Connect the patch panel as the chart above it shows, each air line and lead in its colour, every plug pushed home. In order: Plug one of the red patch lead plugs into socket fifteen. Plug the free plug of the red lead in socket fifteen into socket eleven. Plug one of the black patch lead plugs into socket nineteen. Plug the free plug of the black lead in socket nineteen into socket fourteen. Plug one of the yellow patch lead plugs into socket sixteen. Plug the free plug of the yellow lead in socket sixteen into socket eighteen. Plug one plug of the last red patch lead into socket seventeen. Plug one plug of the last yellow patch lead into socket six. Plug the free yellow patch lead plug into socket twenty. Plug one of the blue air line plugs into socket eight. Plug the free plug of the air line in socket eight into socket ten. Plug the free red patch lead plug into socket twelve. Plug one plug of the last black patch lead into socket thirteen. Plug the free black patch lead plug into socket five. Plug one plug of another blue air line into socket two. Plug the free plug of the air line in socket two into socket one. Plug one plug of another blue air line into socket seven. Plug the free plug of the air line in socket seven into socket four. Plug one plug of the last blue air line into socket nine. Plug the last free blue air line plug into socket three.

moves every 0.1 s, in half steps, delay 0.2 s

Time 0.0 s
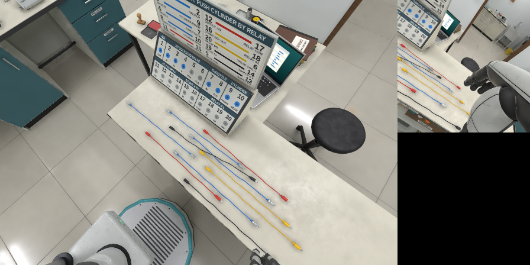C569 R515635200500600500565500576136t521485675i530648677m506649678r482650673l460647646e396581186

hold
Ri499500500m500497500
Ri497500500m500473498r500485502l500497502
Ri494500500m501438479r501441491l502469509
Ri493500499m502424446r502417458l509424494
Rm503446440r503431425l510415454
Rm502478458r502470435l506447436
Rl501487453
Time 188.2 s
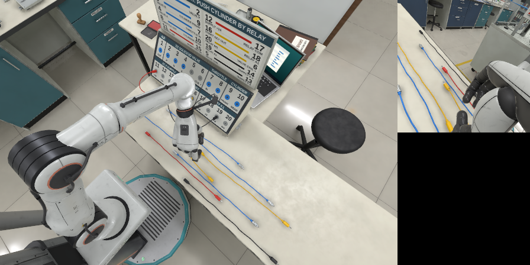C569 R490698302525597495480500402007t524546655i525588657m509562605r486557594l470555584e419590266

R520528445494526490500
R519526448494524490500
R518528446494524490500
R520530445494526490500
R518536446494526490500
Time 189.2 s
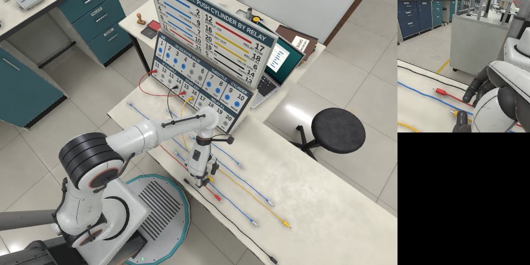C569 R501718273533589470438496422007t524546655i525588657m509562605r486557594l470555584e435599268

R497514499502500499500
hold
hold
hold
R499500498
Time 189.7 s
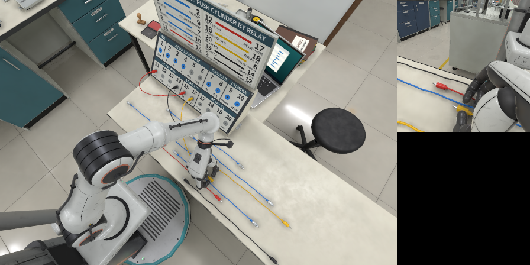C569 R502724272533589469437497423007t524546655i525588657m509562605r486557594l470555584e439602271

R500502500502502499500
R501504502502504499500
R501504502502504499500
R501504502
R503502503502498499500
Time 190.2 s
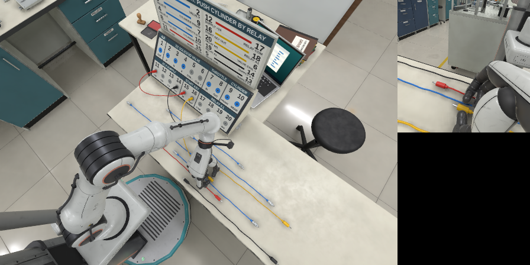C569 R502725272533589469435498424007t524546655i525588657m509562605r486557594l470555584e439603271

R503502503502496499500
R503500503502496499500
R504500505502496499500
R504500505502496499500
R503500503502496499500
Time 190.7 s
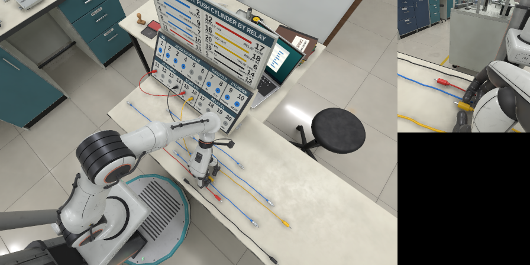C569 R503726274534589471437499423007t524546655i525588657m509562605r486557594l470555584e439603271

R503500503501496497500
R503500503499496498500
hold
R500498500
hold
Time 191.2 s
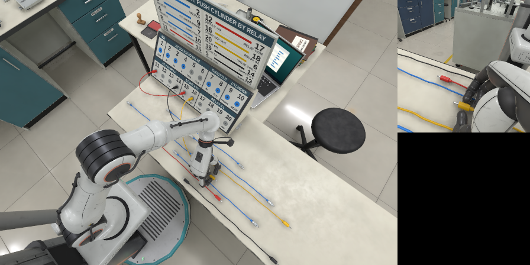C569 R504727275536589472440500420007t524546655i525588657m509562605r486557594l470555584e439604272

hold
hold
hold
R497500499502502499500t500502500i500498500
R498500501t500503498i500496498r500501499l500500499
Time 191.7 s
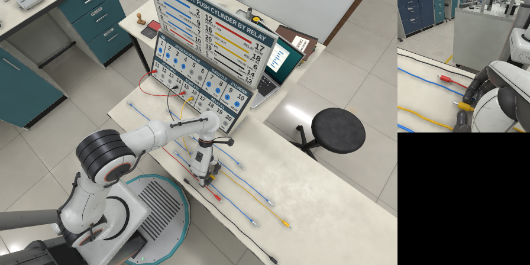C569 R504727275536589472440500420007t524546655i525588657m509562605r486557594l470555584e439604272

R500500500500502500500t500501500i500498500r500501500l500501500
Rt500503499i500496499m500500499r500501499l500500499
Rt500500501i500500501m500500501r500500501l500500501
hold
hold
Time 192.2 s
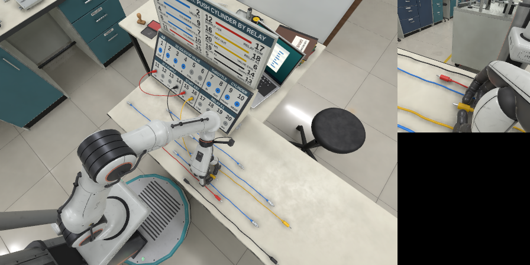C569 R504727275536589472438500421002t524549654i525584656m509562604r486557593l470555584e440604272

Rt500499500
hold
hold
R497500499
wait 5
R499500498
hold
R500502500
hold
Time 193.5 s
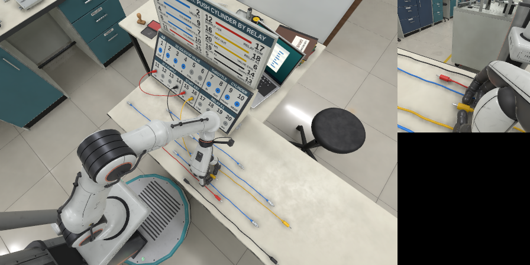C569 R504727275536589472438500421004t524548654i525585657m509562606r486557594l470555585e440604272

R497500499
hold
Ri500501500
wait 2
R499500498t500505500i500495500
hold
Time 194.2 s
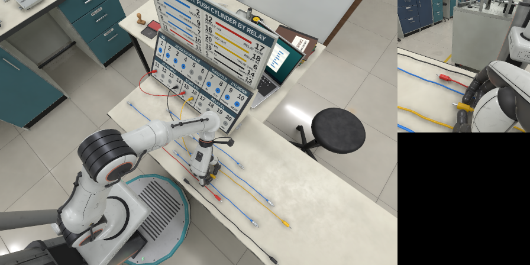C569 R504728276536589472438500421004t525548654i526585657m509562606r486557594l470555585e440604272

Ri500495500
Rt499499500i500499500
R499502498t500501499i501497498m500500498r500500498l500500498
Rt500504498i501496497m500499495r500500496l501500496
R499500498i501495497r500500496
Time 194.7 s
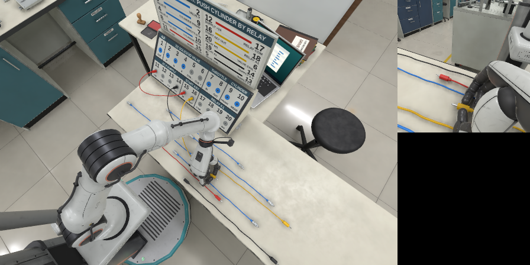C569 R504728275536589472438500421000t525551654i526582657m509562606r486557594l470555585e440604272

Rt500505498m500500495r500500496l501501496
Rm500500495r500500496l501501496
Rt500503499i500497499r500500496
Rt500501500i500499500m500500496r499501496l500501497
R499500498m500501497
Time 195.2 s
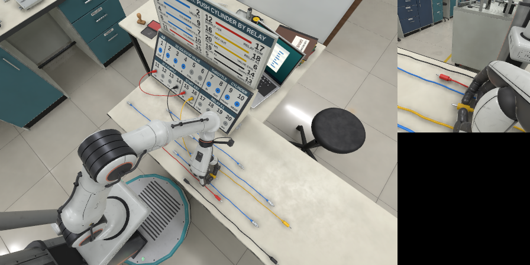C569 R504728275536589472438500421000t525552654i526581656m509561597r487557587l471557578e440604272

Rt500502500r499502498
Rt500502499i500497499m500501498r500502498l500501499
Rt500503499m500501498r500502498l500501498
Ri501496498m500501497r500501497l500501498
Rt501504499m500501497r500501497l500501498
R499496498t501508497i502492496m500500499r500501499l500500499
R499494498t501513494i502487494
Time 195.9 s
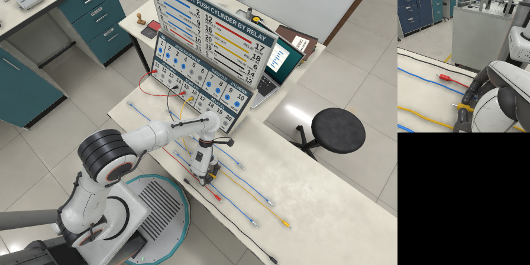C569 R504728275536589472438500421000t525552654i526581656m509563591r486560582l469559574e440604272

R499488498t501511495i502489495m500500499r499501499
R497482499t501507497i501493497r499501498l500501499
R497480499t501506498i501495498
R500480500
R499484498
